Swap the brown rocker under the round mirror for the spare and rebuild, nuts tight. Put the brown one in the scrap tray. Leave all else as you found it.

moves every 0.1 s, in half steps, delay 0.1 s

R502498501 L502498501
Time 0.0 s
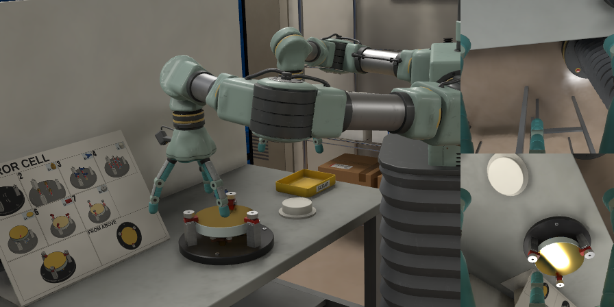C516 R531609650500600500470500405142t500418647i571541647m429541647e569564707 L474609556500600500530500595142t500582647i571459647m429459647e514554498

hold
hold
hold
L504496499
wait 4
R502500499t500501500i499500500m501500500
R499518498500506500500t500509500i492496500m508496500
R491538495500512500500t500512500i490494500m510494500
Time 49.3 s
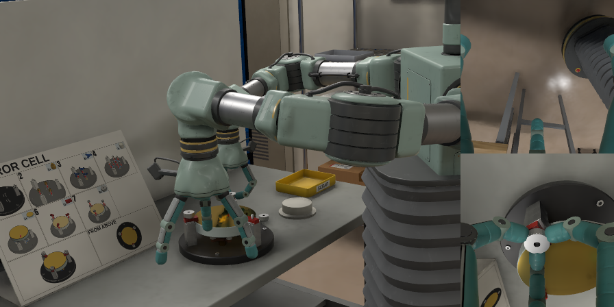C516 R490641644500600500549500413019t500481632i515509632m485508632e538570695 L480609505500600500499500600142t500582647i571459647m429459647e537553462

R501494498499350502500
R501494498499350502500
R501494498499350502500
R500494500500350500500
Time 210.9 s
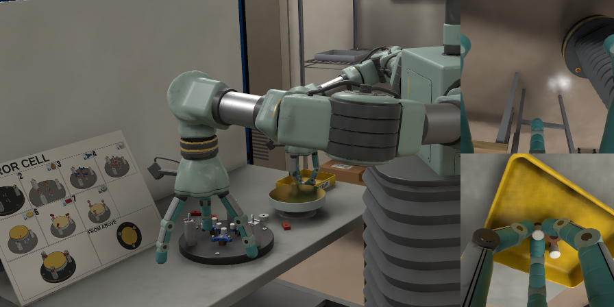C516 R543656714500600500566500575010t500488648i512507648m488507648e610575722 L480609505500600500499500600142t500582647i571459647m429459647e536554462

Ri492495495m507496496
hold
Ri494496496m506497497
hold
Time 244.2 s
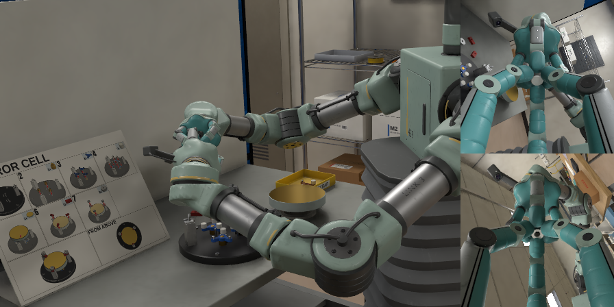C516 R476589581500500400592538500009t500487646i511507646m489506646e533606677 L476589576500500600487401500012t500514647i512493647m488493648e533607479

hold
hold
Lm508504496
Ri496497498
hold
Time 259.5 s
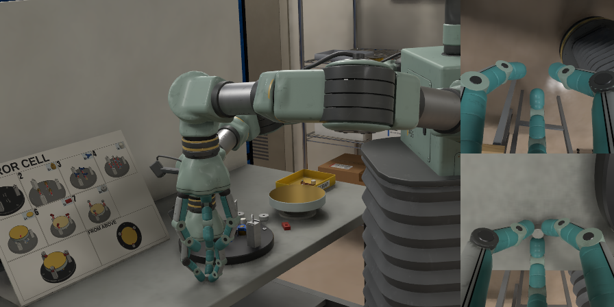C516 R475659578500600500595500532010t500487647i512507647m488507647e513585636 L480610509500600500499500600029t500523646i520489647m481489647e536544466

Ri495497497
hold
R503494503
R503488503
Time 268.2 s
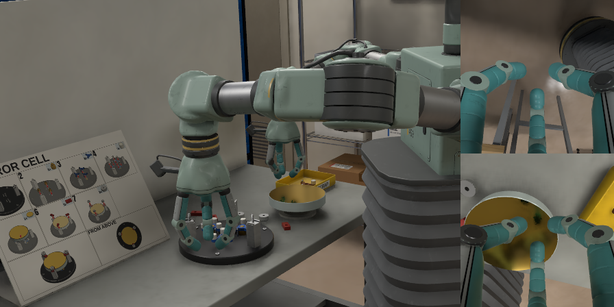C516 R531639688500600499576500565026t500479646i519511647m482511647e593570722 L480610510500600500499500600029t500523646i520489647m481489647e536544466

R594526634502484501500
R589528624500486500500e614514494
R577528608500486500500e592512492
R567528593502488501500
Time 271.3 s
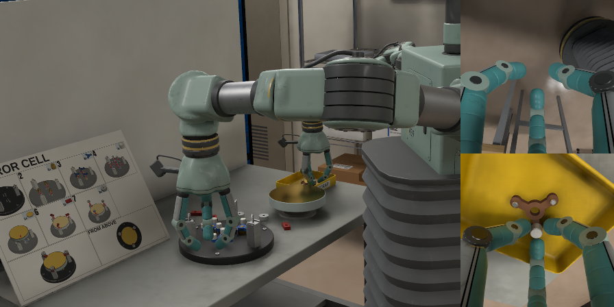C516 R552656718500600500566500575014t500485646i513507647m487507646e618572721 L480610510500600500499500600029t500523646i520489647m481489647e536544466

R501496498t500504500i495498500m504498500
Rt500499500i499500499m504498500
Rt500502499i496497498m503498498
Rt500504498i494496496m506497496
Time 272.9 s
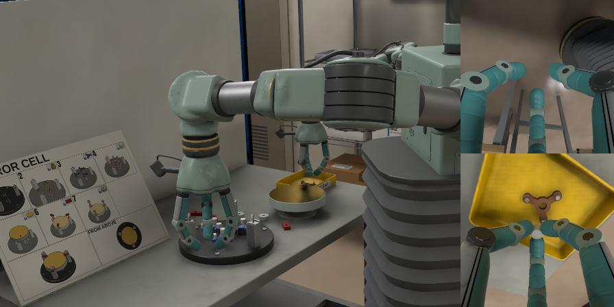C516 R548646713500600500569500573010t500486646i511507646m489506646e617572721 L480610510500600500499500600029t500523646i520489647m481489647e536544466

R427454366500514500500
R420464353500516500500
R417472348500518500500t500504499
R417474348500518500500
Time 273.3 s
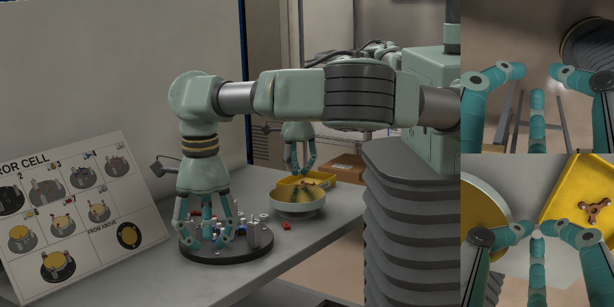C516 R535640691500600500575500567010t500486646i511506646m489506646e597570722 L480610510500600500499500600029t500523646i520489647m481489647e536544466

R419476351498520499500i495496498m504497498
R421476352498520499500t500504498e330480454
R419476351498520501500e329478437 L505498497500500500500
R419476349499520502500e332480426
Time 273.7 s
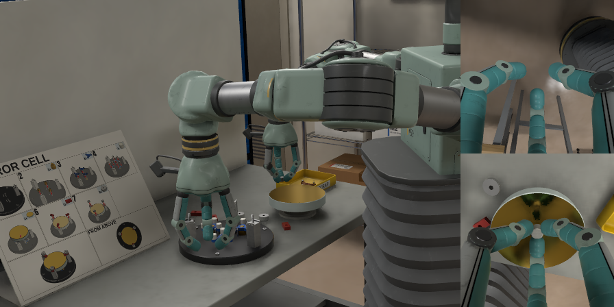C516 R521636667500600500581500558010t500486646i511506647m489506646e570567716 L480610510500600500499500600029t500523646i520489647m481489647e536543466

R419478349499520502500
R419478351500520500500 L502496499
R420478353500520500500
R421480352500518500500
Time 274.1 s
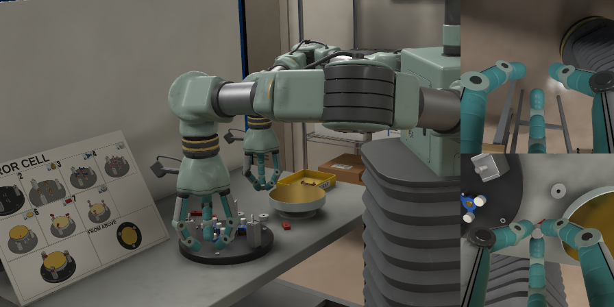C516 R507633643500600500587500548010t500486646i511506647m489506646e545565701 L480610510500600500499500600029t500523646i520489647m481489647e536544466

R423482352499518502500
R422482354498518501500
R425486365498516501500
R438504392499516502500
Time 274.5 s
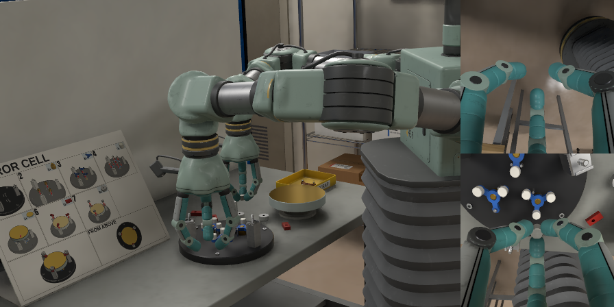C516 R494631619500600500592500539010t500486646i511506647m489506646e527565681 L480610510500600500499500600029t500523646i520489647m481489647e536544466

R456528422499514502500
R478546456499512502500
R493552481
R501546496499504502500
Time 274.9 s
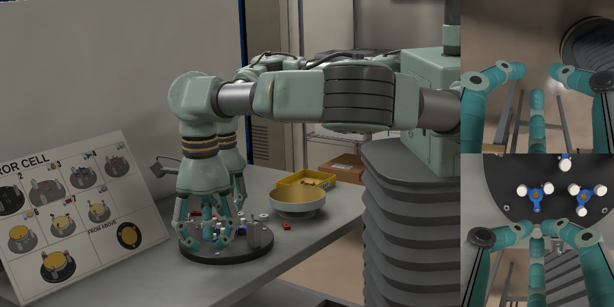C516 R488637609500600500594500533010t500486646i511506647m489506646e521569671 L480610510500600500499500600029t500523646i520489647m481489647e536544466

R503534503
R501524502
R500514500
R500508500
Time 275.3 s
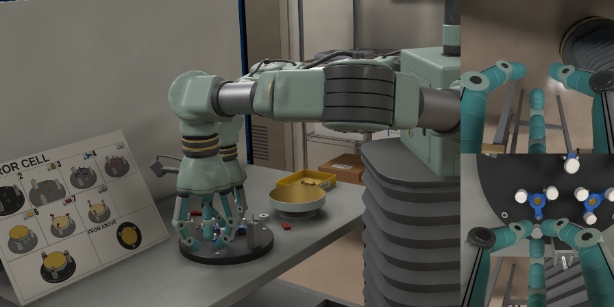C516 R488642609500600500595500532010t500486646i511506647m489506646e521572671 L480610510500600500499500600029t500523646i520489647m481489647e536544466

hold
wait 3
R504498501
R503502503
R505512504
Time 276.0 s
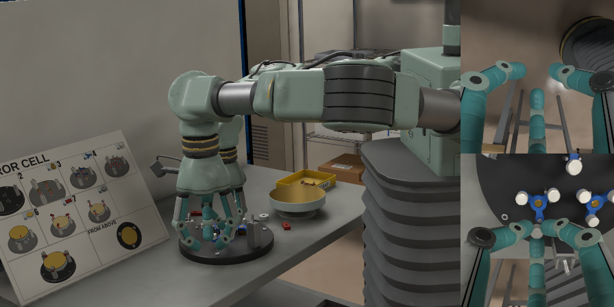C516 R488642609500600500595500532010t500486646i511506647m489506646e521573671 L480610510500600500499500600029t500523646i520489647m481489647e536544466

R507520506
R505522506
R503516503
hold
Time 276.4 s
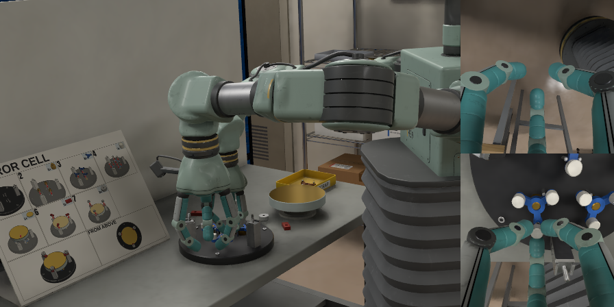C516 R488646609500600500595500532010t500486646i511506647m489506646e521575671 L480610510500600500499500600029t500523646i520489647m481489647e536544466

R504502501i494496497m503498499
hold
hold
hold
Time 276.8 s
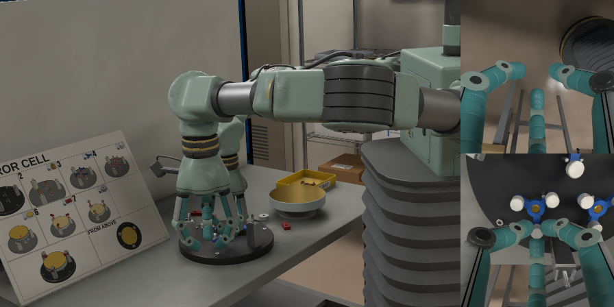C516 R489647609500600500595500532010t500486646i511506647m489506646e521575671 L480610510500600500499500600029t500523646i520489647m481489647e536544466

hold
R503498505
hold
hold
hold
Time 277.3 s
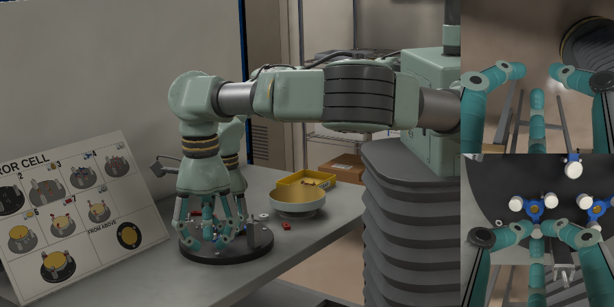C516 R489647610500600500595500532010t500486646i511506647m489506646e521575672 L480610510500600500499500600029t500523646i520489647m481489647e536544466

hold
R502498499
R503500497
hold
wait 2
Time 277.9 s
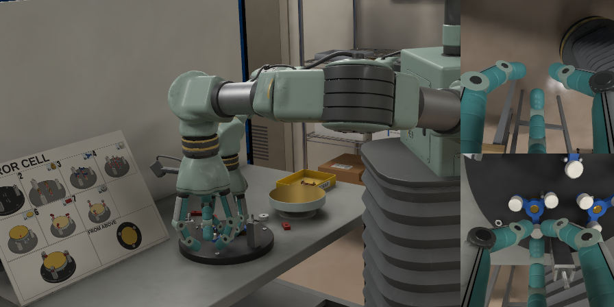C516 R489647610500600500595500532010t500486646i511506647m489506646e521575671 L480610510500600500499500600029t500523646i520489647m481489647e536544466

hold
R504500499
hold
R504502499
R504502501
R502504501
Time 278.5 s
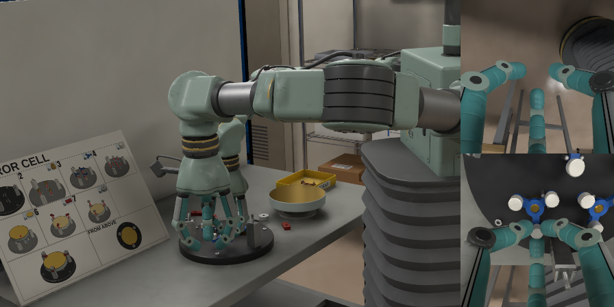C516 R489647609500600500595500532010t500486646i511506647m489506646e521576671 L480610510500600500499500600029t500523646i520489647m481489647e536544466

R502504501
R502506501i496496498m503499499
Rt500501499i499499499m501500499
R502502501t500499500i501500500m499500500
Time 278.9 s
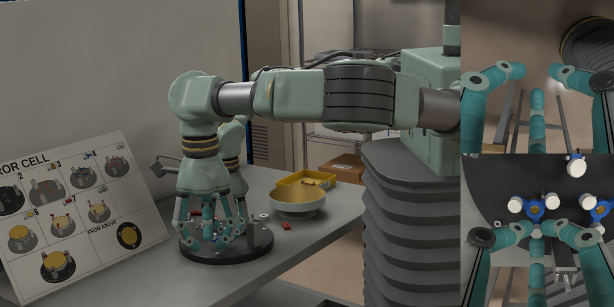C516 R489649609500600500595500532010t500486646i511506647m489506647e521577671 L480610510500600500499500600029t500523646i520489647m481489647e536544466

Rt500498500i502501500m498501500
Rt500497500i503502500m497502500
Rt500496500i504502500m496502500
Rt500495500i505503500m495503500
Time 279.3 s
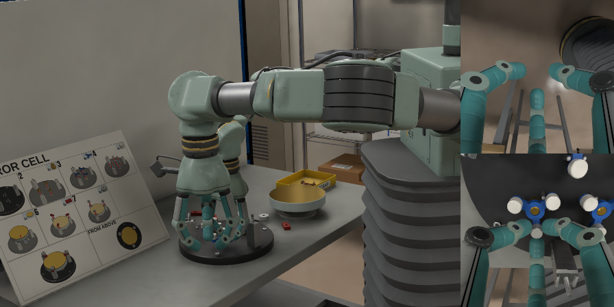C516 R489649609500600500595500532015t500483646i514508647m487507646e521577671 L480610510500600500499500600029t500523646i520489647m481489647e536544466

hold
Rm497502500
hold
hold
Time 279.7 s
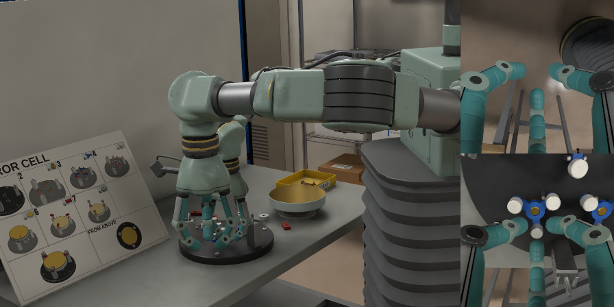C516 R489649609500600500595500532025t500479646i518510647m482510646e521577671 L480610510500600500499500600029t500523646i520489647m481489647e536544466

hold
R502478501500494500500
R502456499500486500500
R504420499500476500500
R510396507500468500500t500496500i504502499m496502500
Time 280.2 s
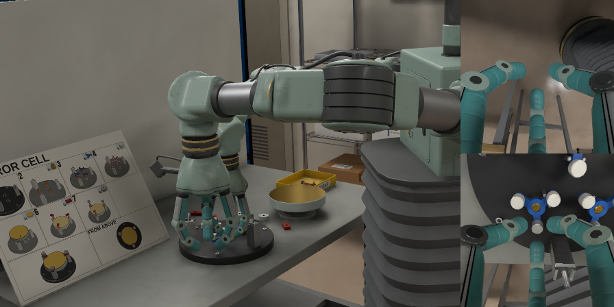C516 R489644609500600500593500538025t500479646i518510647m482510646e521573671 L480610510500600500499500600029t500523646i520489647m481489647e536544466

R529396536500462500500t500487500i511506499m489507500
R554412572500458500500t500480500i518510499m482510500
R579446607501454498500t500475500i522513500m478513500
R596470626501452498500t500474500i524514500m476514500
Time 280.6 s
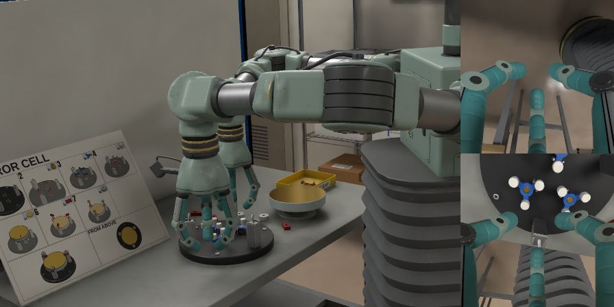C516 R495629618499600500582501558062t500460647i534519646m466519647e527562681 L480610509500600500499500600029t500523646i520489647m481489647e536544466

R605490637501450498500t500473500i524515500m476514500
R608500642501448498500t500474500i524515500m476514500
R608502642501448498500t500476500i524514499m476514499
R610504637501448498500t500474493i524514493m476514493
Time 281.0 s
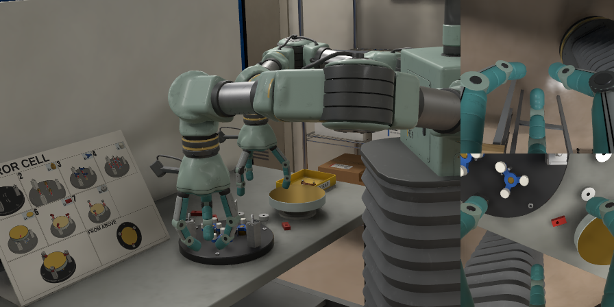C516 R512628640499600500562500579131t500426647i564537647m436537647e546561702 L480610510500600500499500600029t500523646i520489647m481489647e536544466

R603516624500450500500t500480492i518510492m483510492
R596532612500452500500
R582542597501456498500
R569544583501460498500
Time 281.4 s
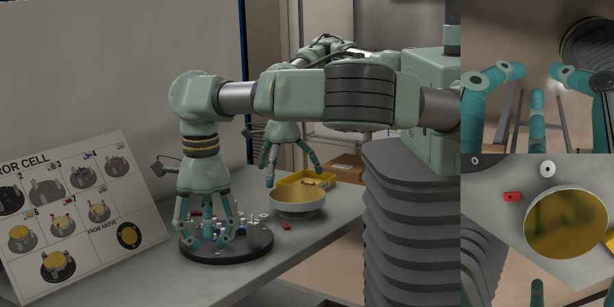C516 R528632660499600499538501592142t500406639i581547640m420546640e570564716 L481610510500600500499500600029t500523646i520489647m481489647e536544466

R552538565501466498500
R538528549502472501500
R523516528502482501500
hold
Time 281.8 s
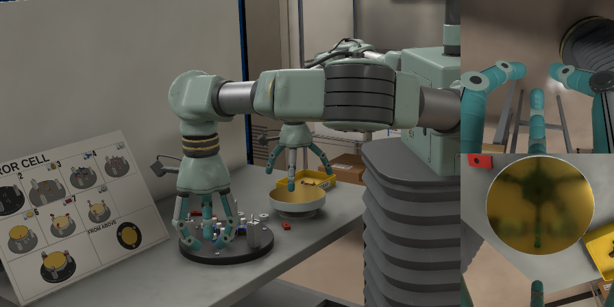C516 R535638669500600500522500598142t500406639i581547639m419547639e583568720 L480610510500600500499500600029t500523646i520489647m481489647e536544466

R505500504
hold
hold
L502498499
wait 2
R501496496
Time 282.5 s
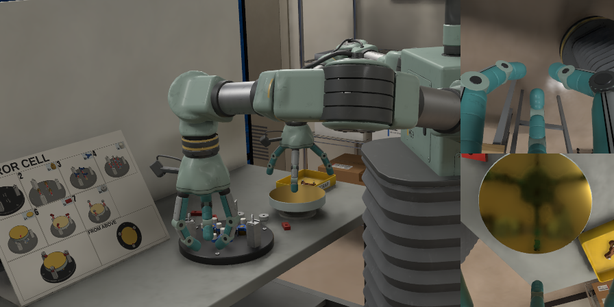C516 R535639670500600500521500598142t500406639i581547639m419547639e584568720 L480610510500600500499500600029t500523646i520489647m481489647e536544466

hold
hold
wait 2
R499512498
R493528496
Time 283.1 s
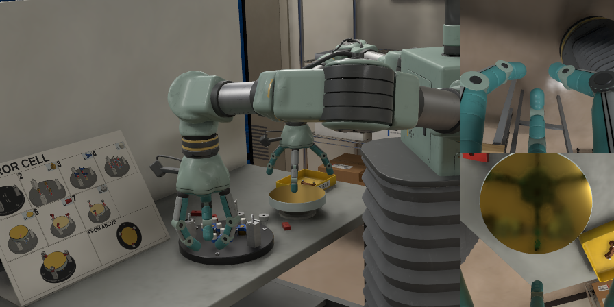C516 R535638670500600500521500598142t500406639i581547639m419547639e583568720 L480610510500600500499500600029t500523646i520489647m481489647e536544466

R493544496
R493550496
R497546495
R501536496
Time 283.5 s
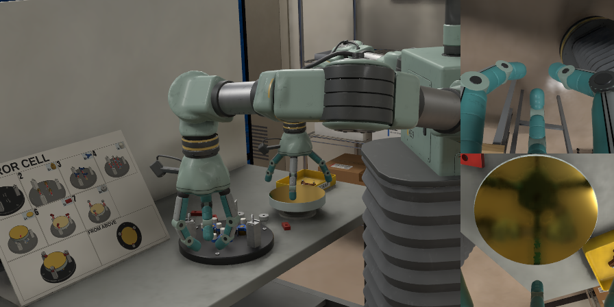C516 R534645669500600500521500598142t500406639i581547639m419547639e580570719 L480610510500600500499500600029t500523646i520489647m481489647e536544466

R503522497
hold
hold
Rt500505503i496497503m503498502
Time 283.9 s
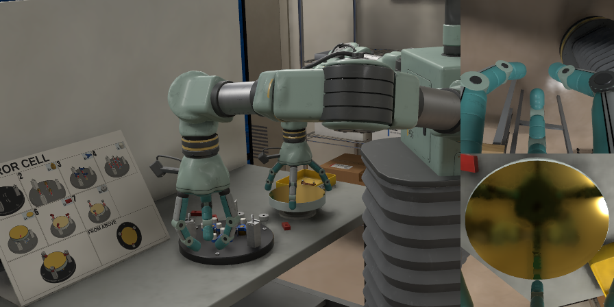C516 R534650669500600500521500598142t500406639i581547639m419547639e579570719 L480610510500600500499500600029t500523646i520489647m481489647e536544466

Rt500506504i495497504m503498503
R501498498m503498503
Rt500504502i496498503m503498502
Rt500503502i495497503m505497503
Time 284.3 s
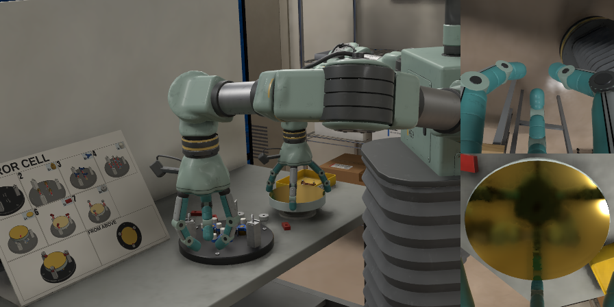C516 R534650669500600500521500598142t500411643i577544643m422545642e579570719 L480610510500600500499500600029t500523646i520489647m481489647e536544466

Ri495497503m505497503
Rt500502502i495497503
Rt500503502i496498502m503499502
Rt500504502i496498501m503498502
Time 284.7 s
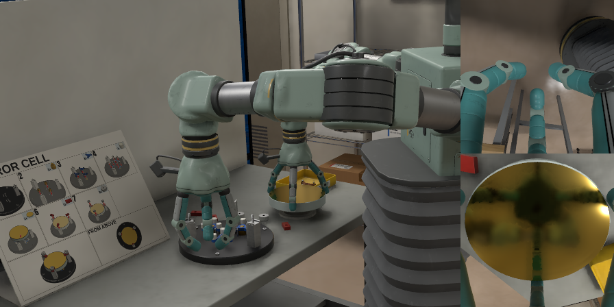C516 R534650669500600500521500598142t500414645i572541646m426542645e579570719 L480610510500600500499500600029t500523646i520489647m481489647e536544466

Rt500505501i495497500m499501499
Rt500505501m499501499
Rt500504500i501500500
Ri499500501
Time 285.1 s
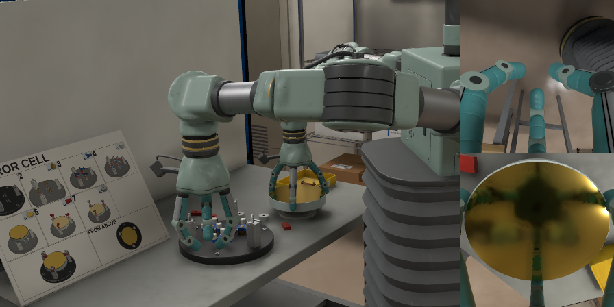C516 R533650669500600500521500598142t500420646i569540646m426543644e579570719 L480610510500600500499500600029t500523646i520489647m481489647e536544466

R502496499500500500500t500511503i483490504m514492505
Rt500523505i467481504m529483508
Rt500532505i456474501m541476506
Rt500532505
Ri458476501m539478506
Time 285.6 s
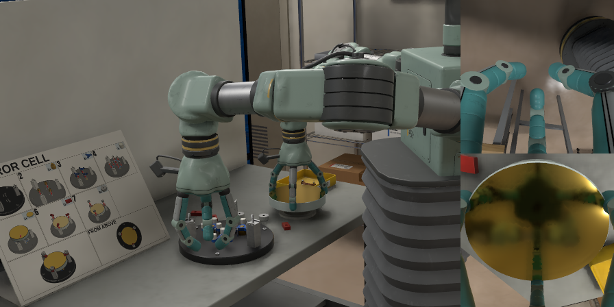C516 R533650669500600500521500598141t500422647i566538647m429541645e579570719 L480610510500600500499500600029t500523646i520489647m481489647e536544466

R502498499
Rm538478506
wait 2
R502482499
R498462493e490486499
R478438477e468472488
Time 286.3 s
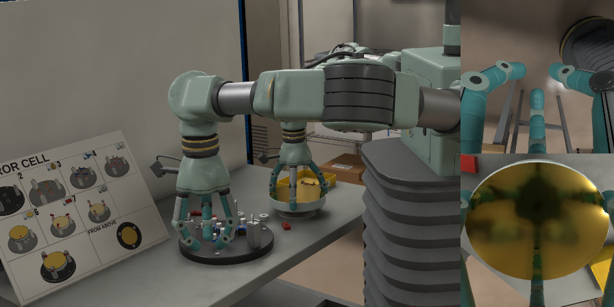C516 R534649669500600500521500598141t500423648i566538647m429541645e579570719 L480610510500600500499500600029t500523646i520489647m481489647e536544466

R455416455i458474501
R436404435
R429404423
R426410418
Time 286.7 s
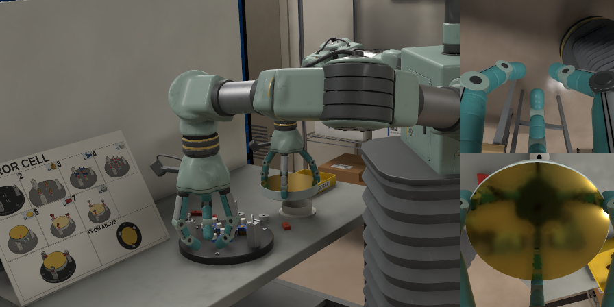C516 R525636661500600500521500598141t500423648i566538647m429541645e568564715 L480610510500600500499500600029t500523646i520489647m481489647e536544466

R429424416
R423444415
R415464412
R406480410
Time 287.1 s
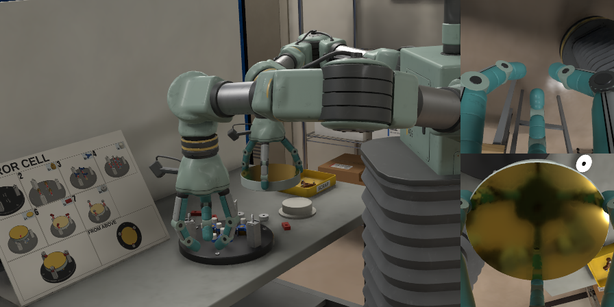C516 R512627647500600500521500598141t500423648i566538647m429541645e551558705 L480610510500600500499500600029t500523646i520489647m481489647e536544466

R402488407
R400490406
R404494407
R417504419t500531504i458473501m538477506
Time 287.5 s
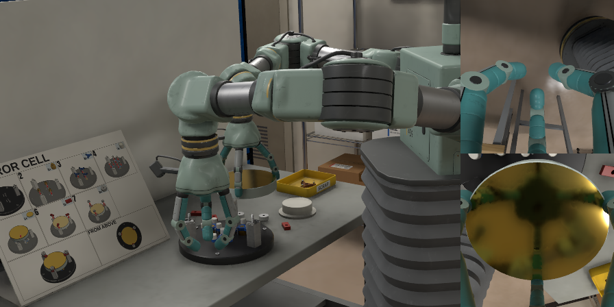C516 R495627633501600500521500598141t500423648i566538647m429541645e534557690 L480610510500600500499500600029t500523646i520489647m481489647e536543466

R434516433
R457530454
R477536472
R491534487
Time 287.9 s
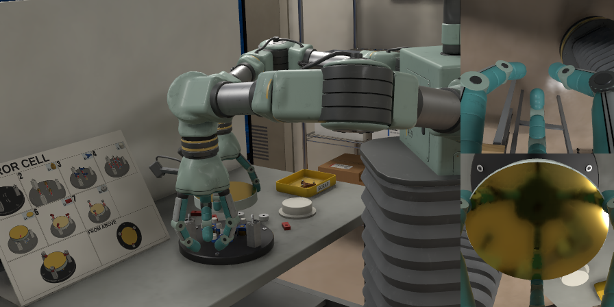C516 R486632623500600500521500598141t500422648i566538647m429541646e526561680 L480610510500600500499500600029t500523646i520489647m481489647e536543466

R499528496
R502518499
R504510499
R502502499
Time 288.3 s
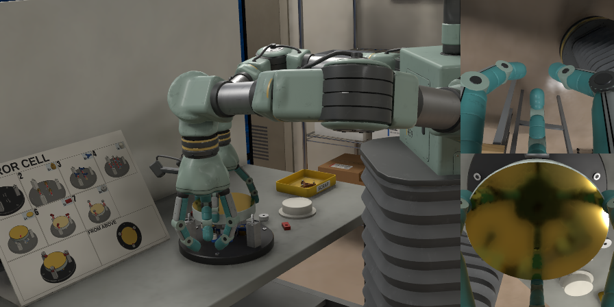C516 R485637623500600500521500598141t500422648i566538647m429541646e526564679 L480610510500600500499500600029t500523646i520489647m481489647e536543466

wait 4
Rt500531504i458472501m537477506
R504490501
hold
hold
R506492502
R506494502
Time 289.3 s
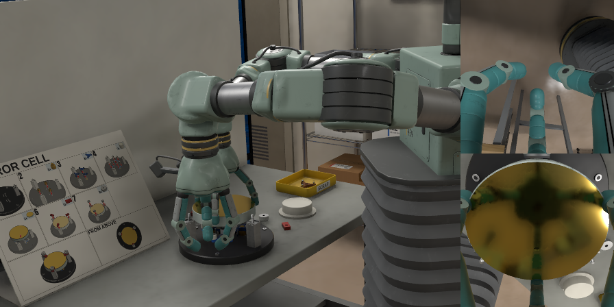C516 R485637623500600500521500598141t500422648i566537647m429540646e526564679 L480610510500600500499500600029t500523646i520489647m481489647e536543466

hold
hold
R504494499
hold
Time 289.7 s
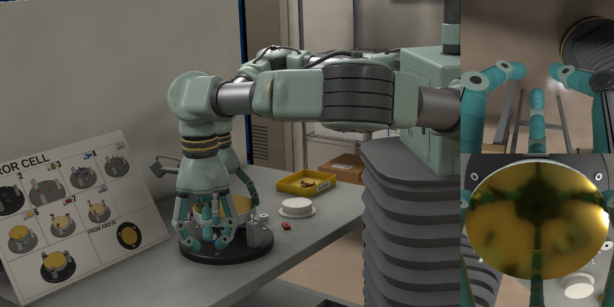C516 R485638623500600500521500598141t500422648i566537647m429540646e526564680 L480610510500600500499500600029t500523646i520489647m481489647e536543466

R504496499
R502496501
R502496501
R502496501
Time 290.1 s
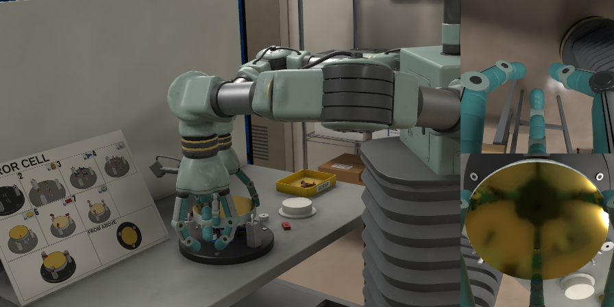C516 R485639623500600500521500598141t500422648i566537647m429540646e526565680 L480610510500600500499500600029t500523646i520489647m481489647e536543466

R504494499
R506494500
Ri458471501m536477506
hold
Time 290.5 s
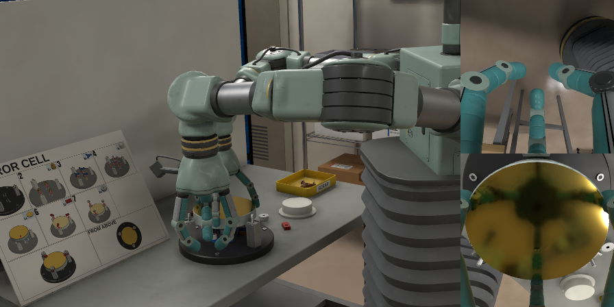C516 R486639623500600500521500598141t500422648i566537647m429540646e526565680 L480610510500600500499500600029t500523646i520489647m481489647e536543466

hold
R502498499
R502506499
R502512499
R502514499
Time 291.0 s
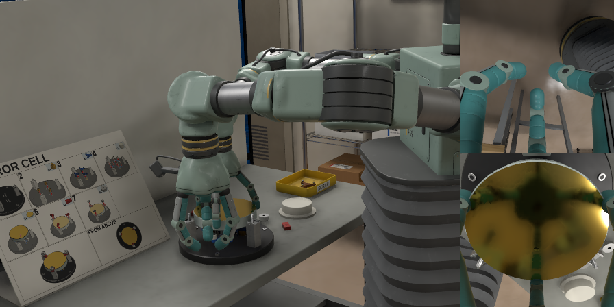C516 R486641623500600500521500598141t500422647i566537647m429540646e526566679 L480610510500600500499500600029t500523646i520489647m481489647e536543466

R504514499
R504516499t500523504i469478503m527483506
R506510500t500508502i490493503m509494503
Rt500499500i501500500m499500500
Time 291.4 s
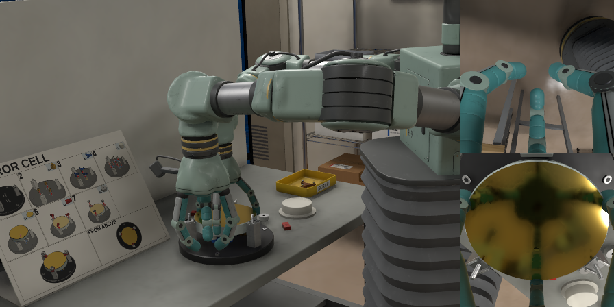C516 R486644623500600500521500598142t500421647i567537647m429540645e525568679 L480610510500600500499500600029t500523646i520489647m481489647e536543466

Rt500498500i502501500m498501500
Rt500497500i502501501m497501500
Rt500497499i502502500m497502499
Rt500489493i510507493m492505494
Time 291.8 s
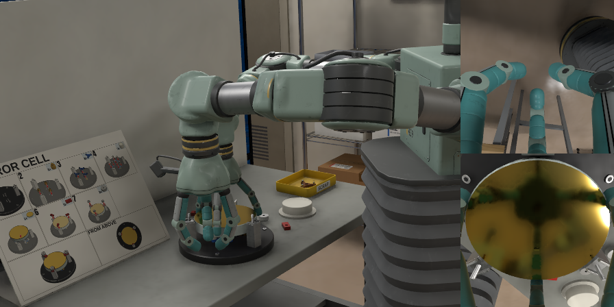C516 R486644623500600500521500598142t500418647i571540647m425542645e525568679 L480610510500600500499500600029t500523646i520489647m481489647e536543466

Ri512508491m494505494
Rt500492495i509506493m495503496
Ri504503497
Ri500500501
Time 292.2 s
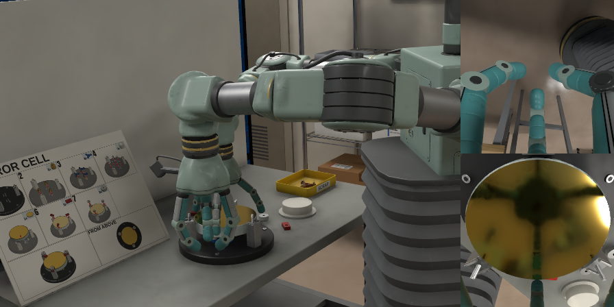C516 R486644623500600500521500598142t500407640i581547639m419546640e525568679 L480610510500600500499500600029t500523646i520489647m481489647e536544466

Ri499500501
Rm501500500
hold
hold
R502498501
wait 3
R504476501
R504452501
